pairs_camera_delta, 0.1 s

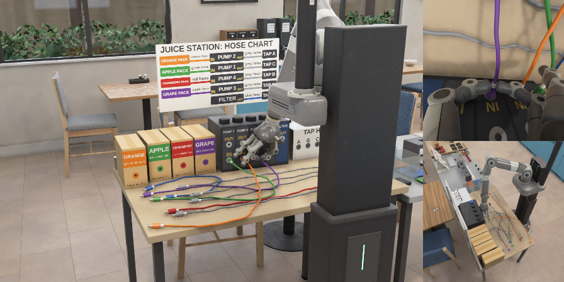R 205 79 1998, -27 88 39, -87 -4 -50, 7, tips 0 -17 159, 30 95 176, 0 14 161, -30 107 171. Base. Camera 1508, -2 -96 -29

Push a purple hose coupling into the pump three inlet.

position x=+1 y=-2 z=+1 rotation rx=+0.2 ry=+0.0 rz=+0.0 grip=-1 thumb thumb_x=+0 thumb_y=-4 thumb_z=-2 index index_x=+0 index_y=+21 index_z=-12 middle middle_x=+0 middle_y=+2 middle_z=-3 ring ring_x=+0 ring_y=+12 ring_z=-9 | base forward=+0 left=+0 turn_left=+0.0
